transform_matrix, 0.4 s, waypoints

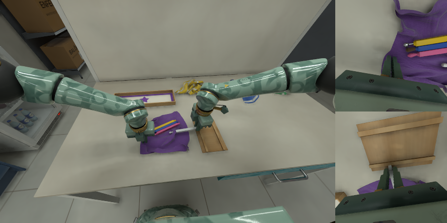R 468 -187 833, 0 0 -100, -100 -10 0, 12. L 431 78 813, 0 0 -100, 0 -100 0, 4. Base. Head -6 49. Camera 169 -8 1309, 66 -6 -75, -10 -100 0
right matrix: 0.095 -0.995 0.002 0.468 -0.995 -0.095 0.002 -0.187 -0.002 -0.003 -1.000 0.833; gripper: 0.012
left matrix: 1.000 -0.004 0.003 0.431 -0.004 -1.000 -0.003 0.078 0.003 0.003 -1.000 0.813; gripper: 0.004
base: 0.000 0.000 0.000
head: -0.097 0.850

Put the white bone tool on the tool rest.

right matrix: 0.109 -0.994 -0.007 0.468 -0.994 -0.109 0.003 -0.198 -0.004 0.007 -1.000 0.833; gripper: 0.000
left matrix: 1.000 -0.003 -0.003 0.431 -0.003 -1.000 -0.002 0.079 -0.003 0.002 -1.000 0.809; gripper: 0.007
head: -0.082 0.849
